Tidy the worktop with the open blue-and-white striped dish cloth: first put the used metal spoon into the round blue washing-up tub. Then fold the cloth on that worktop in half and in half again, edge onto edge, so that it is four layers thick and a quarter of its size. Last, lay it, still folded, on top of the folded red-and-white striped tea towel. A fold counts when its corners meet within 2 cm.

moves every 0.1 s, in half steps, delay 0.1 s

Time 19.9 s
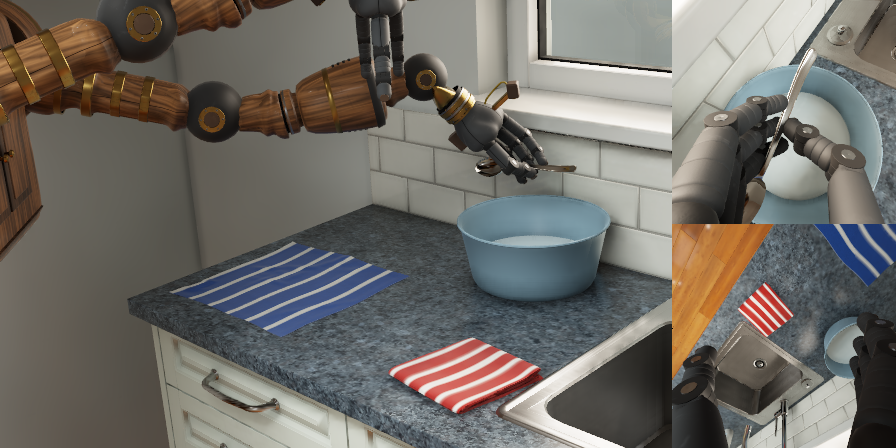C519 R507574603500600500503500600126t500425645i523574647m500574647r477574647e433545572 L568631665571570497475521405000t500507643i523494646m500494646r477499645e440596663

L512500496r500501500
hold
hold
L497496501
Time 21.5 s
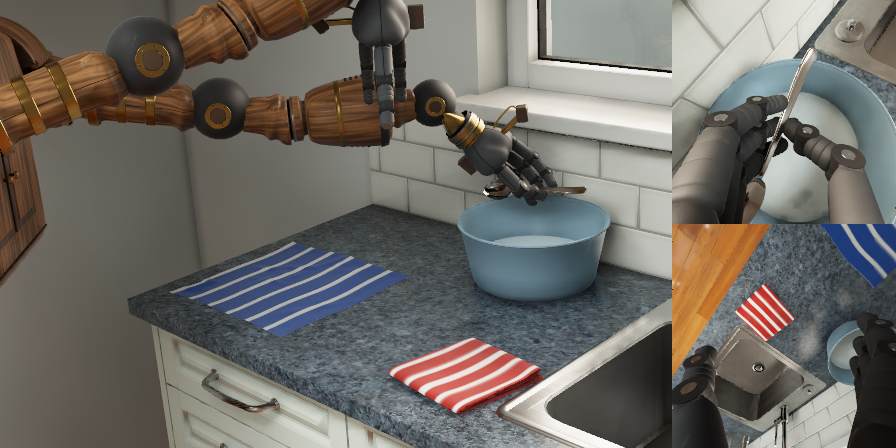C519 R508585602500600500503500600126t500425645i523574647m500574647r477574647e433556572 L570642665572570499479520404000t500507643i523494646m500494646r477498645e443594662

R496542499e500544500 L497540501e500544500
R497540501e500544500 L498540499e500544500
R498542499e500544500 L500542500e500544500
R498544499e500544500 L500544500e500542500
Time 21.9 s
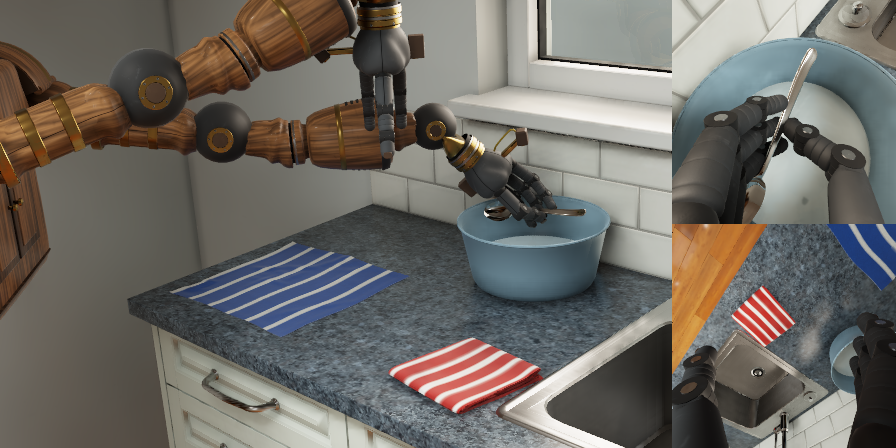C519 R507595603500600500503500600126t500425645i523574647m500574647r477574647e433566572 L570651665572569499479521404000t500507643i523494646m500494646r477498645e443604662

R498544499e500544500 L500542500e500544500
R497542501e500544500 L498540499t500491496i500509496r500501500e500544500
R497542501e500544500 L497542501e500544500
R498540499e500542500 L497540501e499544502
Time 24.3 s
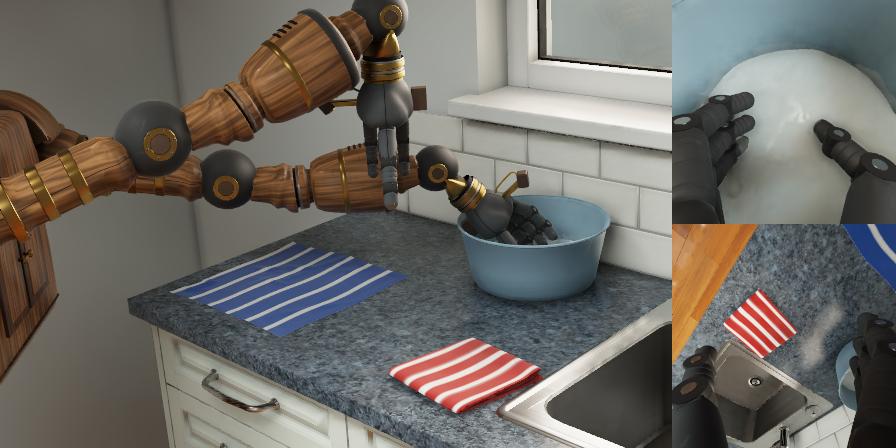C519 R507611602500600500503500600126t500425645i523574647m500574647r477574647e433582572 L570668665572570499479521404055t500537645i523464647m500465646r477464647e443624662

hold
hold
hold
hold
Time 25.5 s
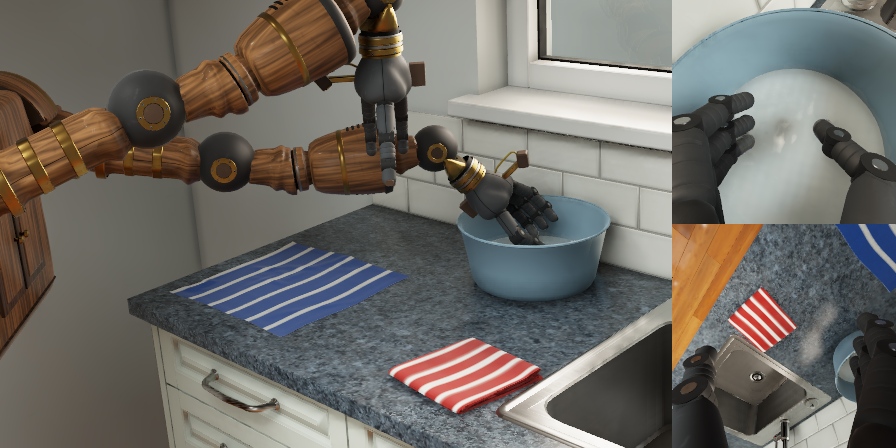C519 R507601602500600500503500600126t500425645i523574647m500574647r477574647e432572572 L570658664572569499479521405055t500537645i523464647m500464646r477464647e443617662

R502458504e499454502 L501458503e501456503
R503458502e500456500 L501458503e501456503
R502456501e500456500 L500456500e500456500
R498452499e500456500 L498454499e500456500
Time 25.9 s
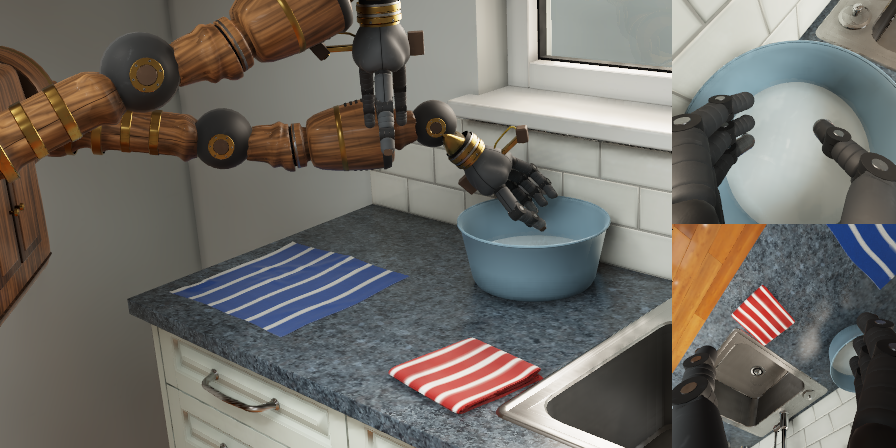C519 R508591603500600500503500600126t500425645i523574647m500574647r477574647e431561572 L570648665572570499479521404055t500537645i523464647m500464646r477464647e443607662

R498454499e500460500 L498454499e500456500
R498456499e501460498 L499454497e500456500
R500456500e501460498 L499456497e500456500
R501456498e500456500 L501456498e500456500
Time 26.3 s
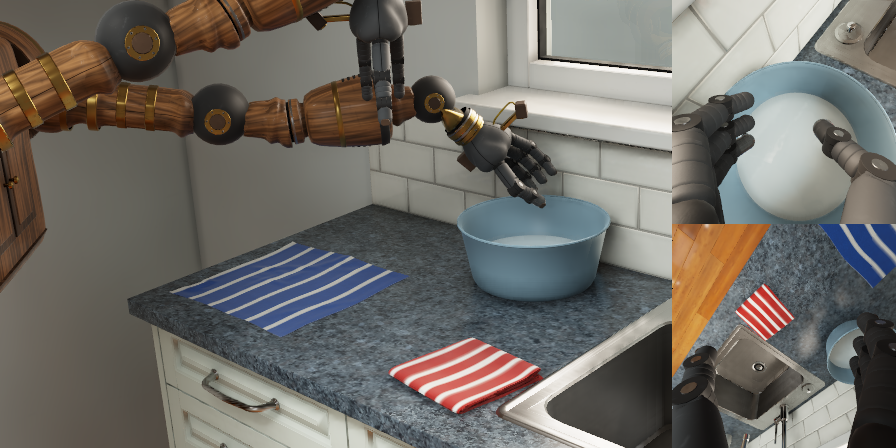C519 R507581603500600500503500600126t500425645i523574647m500574647r477574647e432551572 L570638665572569499479521404055t500537645i523464647m500464646r477464647e443597662

R500458500e500458500 L500456500e500456500
R498456499e500460500 L498456499e500456500
R497460501e504470501 L498460499e500456500
R500470500e509492501 L498470499e500460500
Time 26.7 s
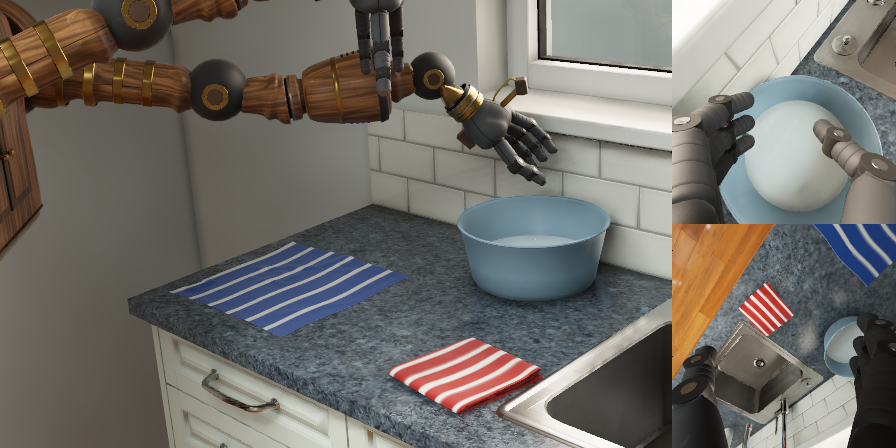C519 R507571602500600500503500600126t500425645i523574647m500574647r477574647e432542572 L570628665572570499479521404055t500537645i523464647m500464646r477464647e443587662

R500484500e506498502 L500484500e498474499
hold
hold
hold
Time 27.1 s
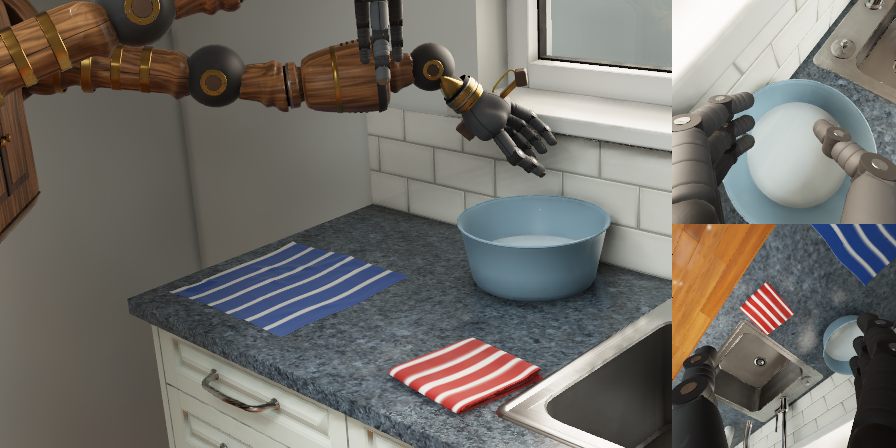C519 R507569602500600500503500600126t500425645i523574647m500574647r477574647e433540572 L570626665572570499479521405055t500537645i523464647m500464646r477464647e443581662

hold
R496496499
L492496502500502500500
L481500499505508503500
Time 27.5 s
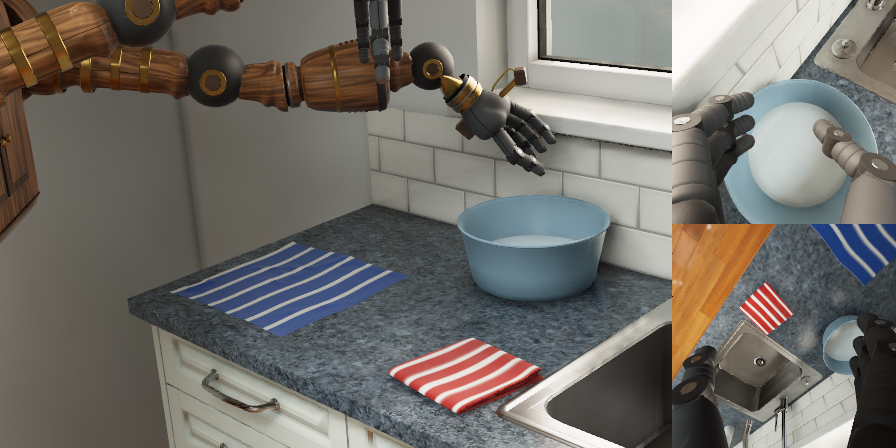C519 R507569603500600500503500600126t500425645i523574647m500574647r477574647e433540572 L570625665572569499479521404055t500537645i523464647m500464646r477464647e442581662

R503500499 L473506501509514504500
L469506503509514504500
L462504506511516505500
L447504507515522506500
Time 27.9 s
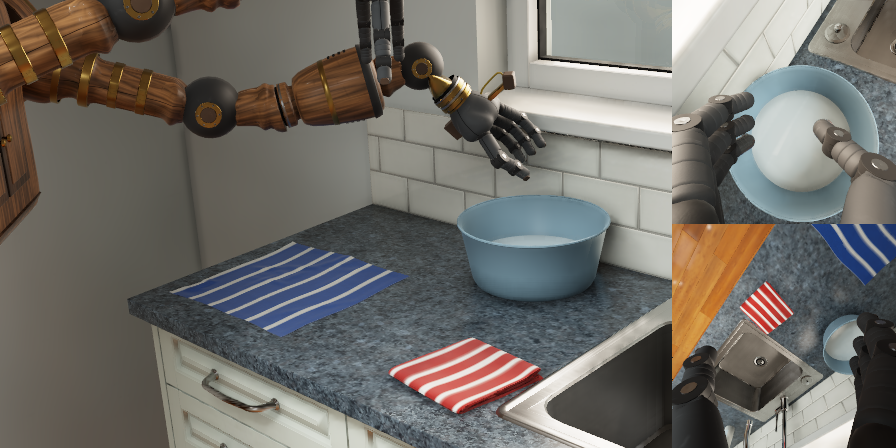C519 R508569602500600500503500600126t500425645i523574647m500574647r477574647e432539572 L564626665569572497469526409055t500537645i523464647m500464646r477464647e439594663

L433506510519528508500
L428508510520530509500
L430508511520530509500
L431510509519530511500
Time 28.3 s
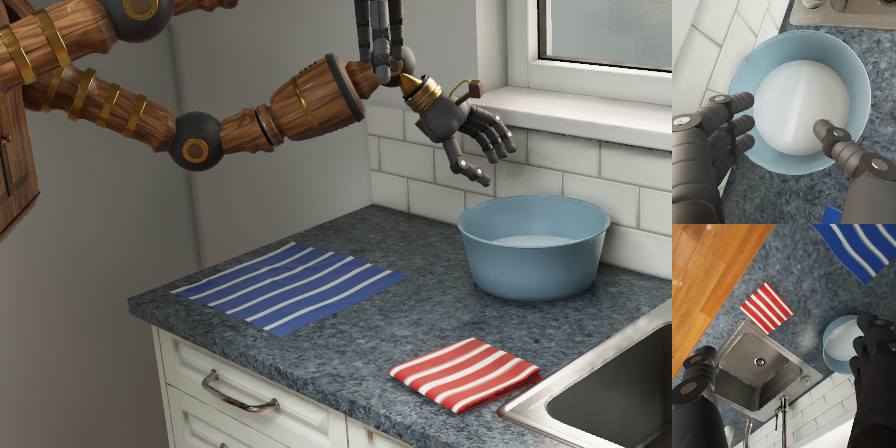C519 R507569603500600500503500600126t500425645i523574647m500574647r477574647e432539572 L549628667564576493449536422055t500537645i523464647m500464646r477464647e431609667

L432508507519530511500
L432508507520530509500
R498498499 L432508507520528509500
L432510507519528511500
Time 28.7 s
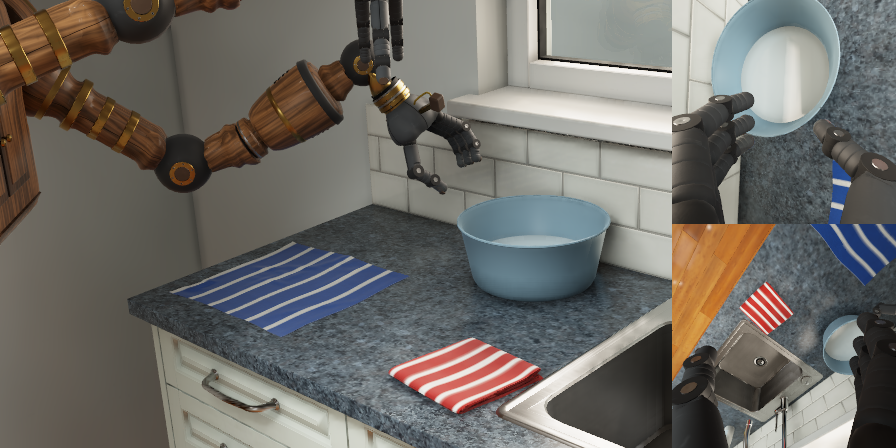C519 R507569603500600500503500600126t500425645i523574647m500574647r477574647e433539572 L534630669557581492431543442055t500537645i523464647m500464646r477464647e424618670

L432510507519530511500
L432508507520530509500
L434508508520530509500
L432508507519530511500
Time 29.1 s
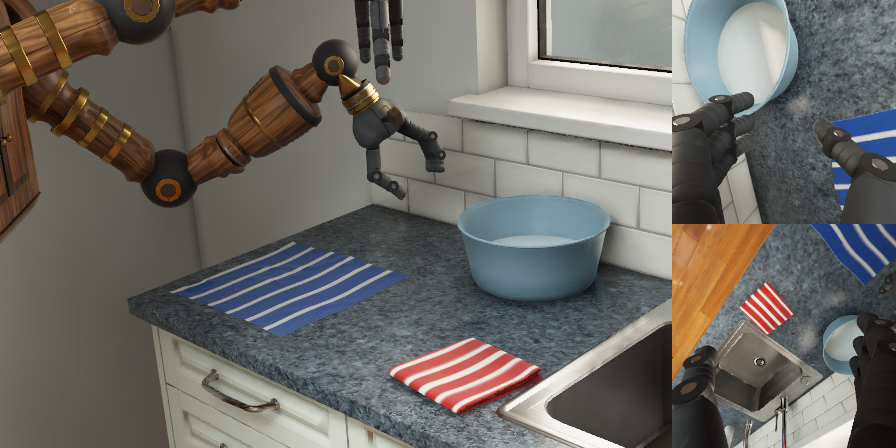C519 R507569603500600500503500600126t500425645i523574647m500574647r477574647e433540572 L518632671550586493418546466055t500537645i523464647m500464646r477464647e417626674

L432508507519530511500
L434510508520530509500
L437510508519530508500
L442508507516532508500
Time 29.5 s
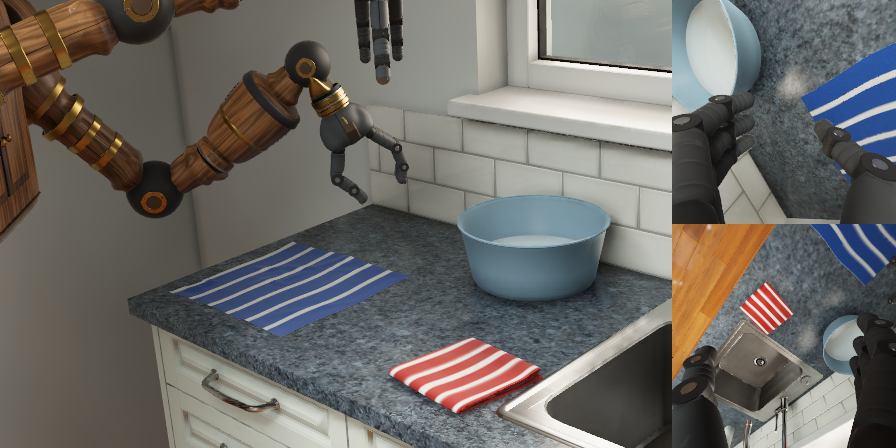C519 R507569603500600500503500600126t500425645i523574647m500574647r477574647e433539572 L503635672543590496410543493055t500537645i523464647m500464646r477464647e409631677

L445506506514532507500
R497498501 L446506505513534506500
L448506506511534505500
L451506508509534504500
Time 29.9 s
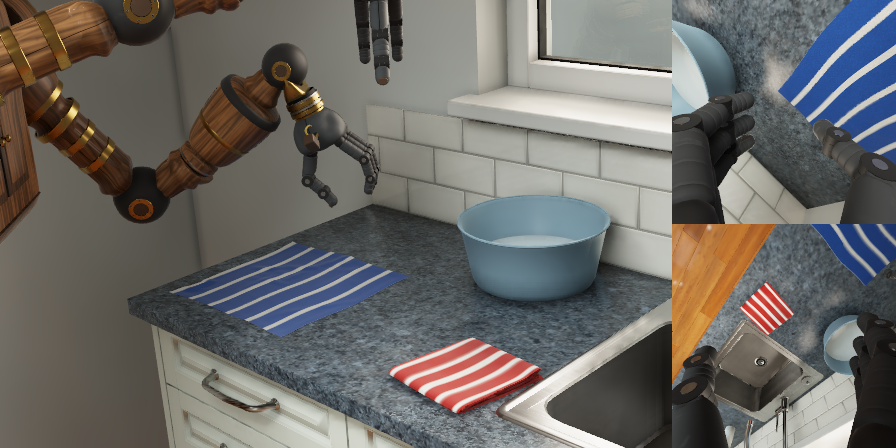C519 R507569602500600500503500600126t500425645i523574647m500574647r477574647e433540572 L491636673538592495410538522055t500537645i523464647m500464646r477464647e402635682

L456506509509534504500
L457506507508536506500
L458506505508536506500
L458504505507534504500
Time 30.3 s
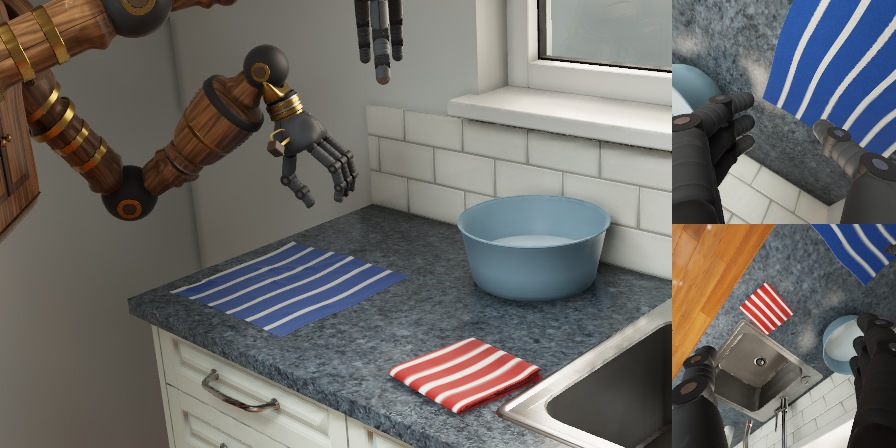C519 R507569603500600500503500600126t500425645i523574647m500574647r477574647e432537572 L481638675534594492419533548055t500537645i523464647m500464646r477464647e395636690

L458504505507534504500
L459504504508536503500
L459506504508536503500
L459506504507536504500
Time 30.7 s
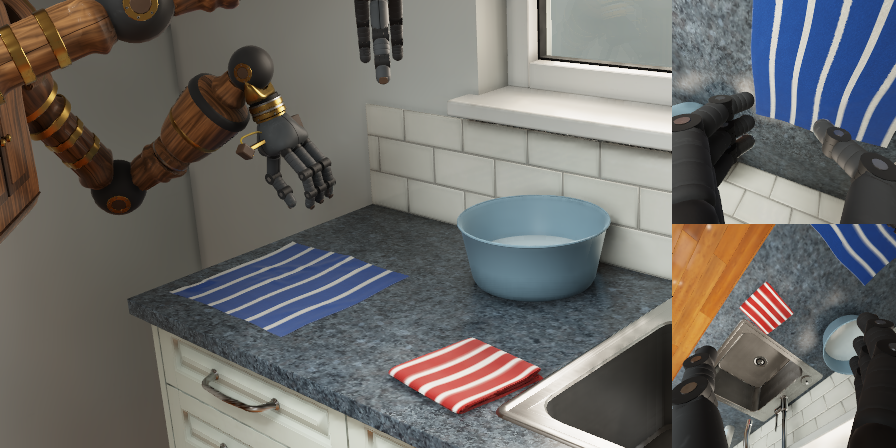C519 R507569603500600500503500600126t500425645i523574647m500574647r477574647e433539572 L471639676529595489434528570055t500537645i523464647m500464646r477464647e389635698

L459504504507536504500
L459504504507536504500
L459504504507536504500
L458506505507534504500
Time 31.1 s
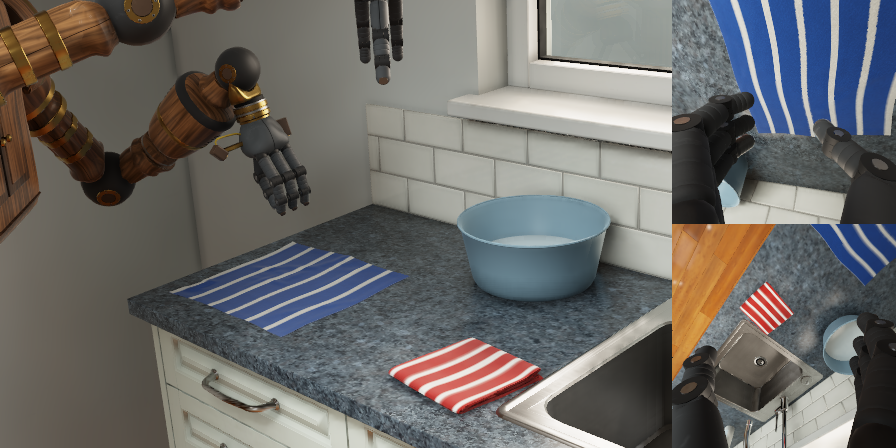C519 R507569602500600500503500600126t500425645i523574647m500574647r477574647e433540572 L462640677523597487456522587055t500537645i523464647m500464646r477464647e383633706

L459504506508534503500
L461504505508536503500
L459506504507536504500
L459506504507536504500
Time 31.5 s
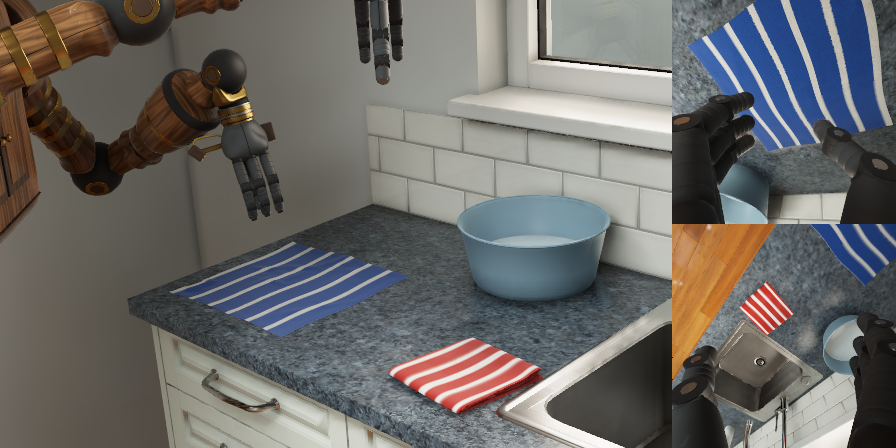C519 R507569602500600500503500600126t500425645i523574647m500574647r477574647e433540572 L453641678517598488481516597055t500537645i523464647m500464646r477464647e377630713

L458504505507536504500
L458504505508534503500
L459506504508534503500
L457504503507536504500
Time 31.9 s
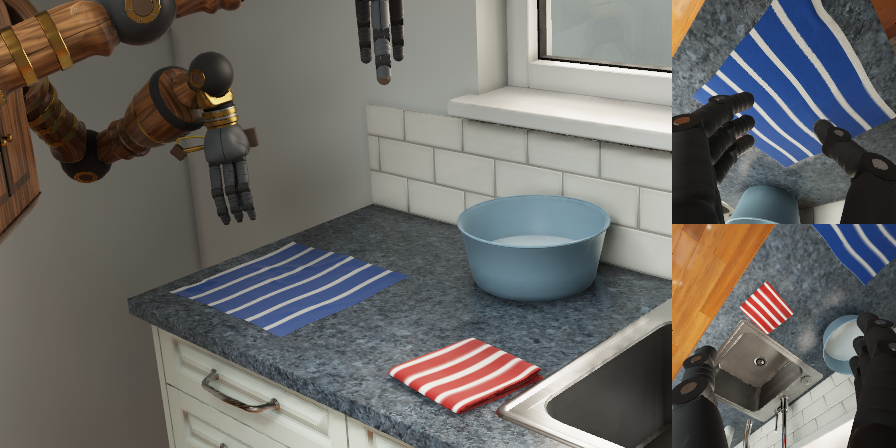C519 R508569603500600500503500600126t500425645i523574647m500574647r477574647e433540572 L443643679511599490508510599055t500537645i523464647m500464646r477464647e370625720

L456504504505536503500
L458504505505536503500
L462506503508536503500
L462506503508536503500
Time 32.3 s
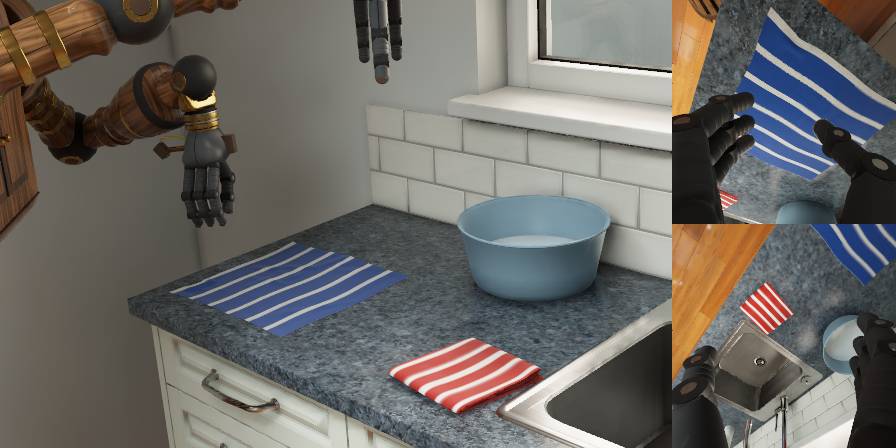C519 R507569603500600500503500600126t500425645i523574647m500574647r477574647e433540572 L434644680506599492535505594055t500537645i523464647m500464646r477464647e364618728

L459504504507534504500
L459504504507534504500
L458506505508536503500
L455504506508536503500
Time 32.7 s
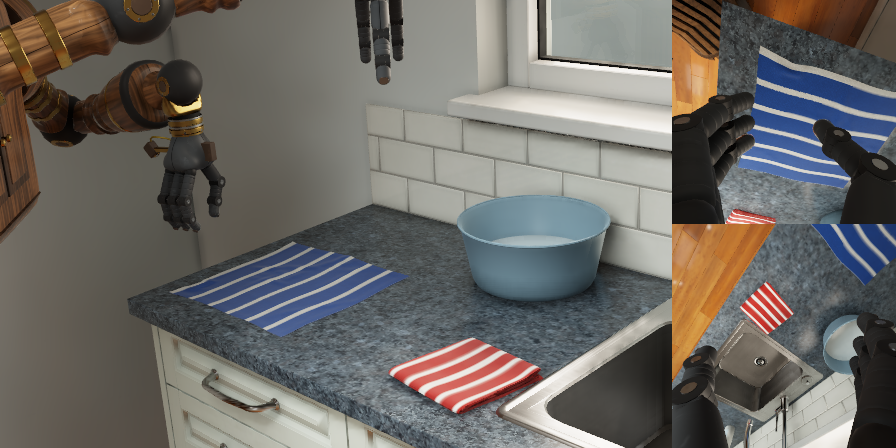C519 R507569602500600500503500600126t500425645i523574647m500574647r477574647e433539572 L425645681502600497559501581055t500537645i523464647m500464646r477464647e359611733

L462504503507530504500
L480502501503516502500
hold
hold
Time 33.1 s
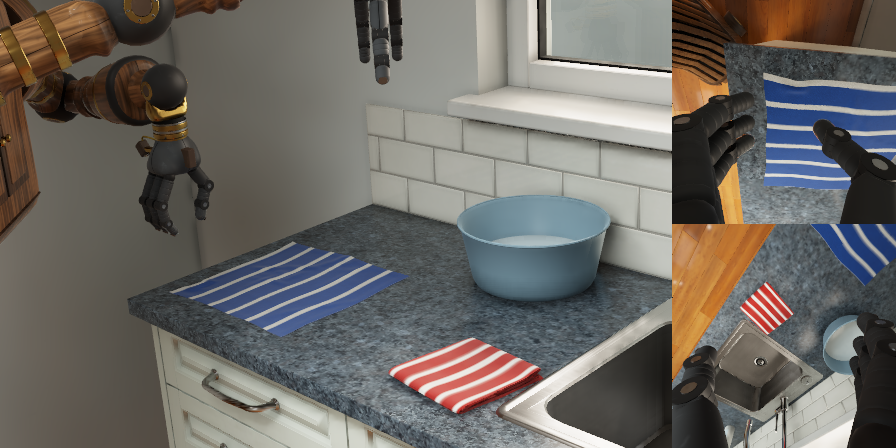C519 R507569602500600500503500600126t500425645i523574647m500574647r477574647e433540572 L418646682500600501573499569055t500537645i523464647m500464646r477464647e357601739

hold
Lt500501501i500498500m500499501r500499500
Lt500508503i500489501m500492502r500490501
Lt500521504i500463499m500479503r500463499
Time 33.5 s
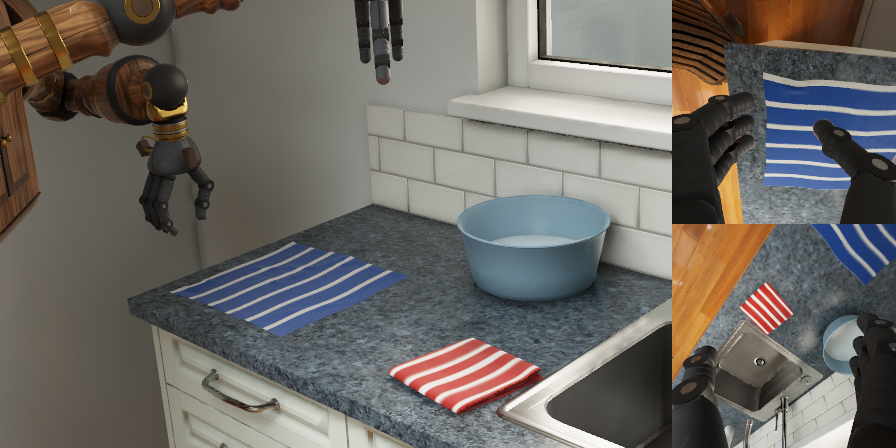C519 R507569602500600500503500600126t500425645i523574647m500574647r477574647e433540572 L419646682500600500572500569057t500538645i523463647m500463647r477463647e357600740

Lt500531501i500453494m500470501r500453494
Lt500529499i500452486m500472499r500452486
Lt500519498i500466484m500480497r500466484
Lt500511497r500480488
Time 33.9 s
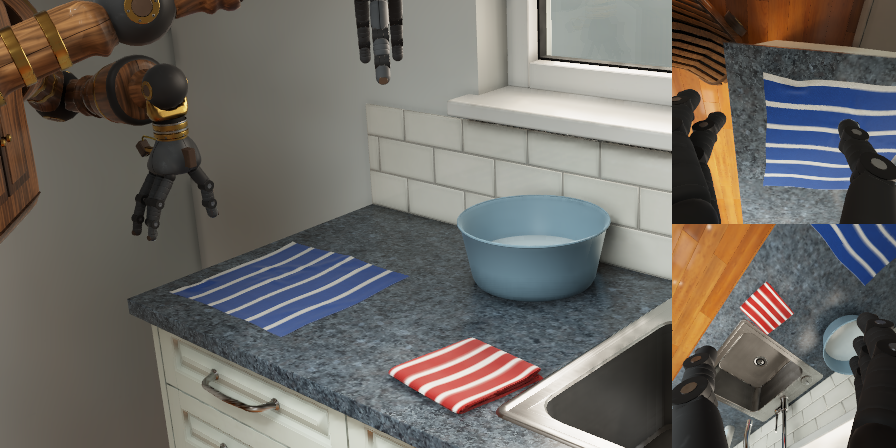C519 R507569602500600500503500600126t500425645i523574647m500574647r477574647e433540572 L419646682500600500572500569117t500567648i523413640m500433649r477413640e357600740

Lt500507497i500490492r500489492
Lt500504498i500496496
L500506500t500497499m500505500
L501524498t500489500m500512500
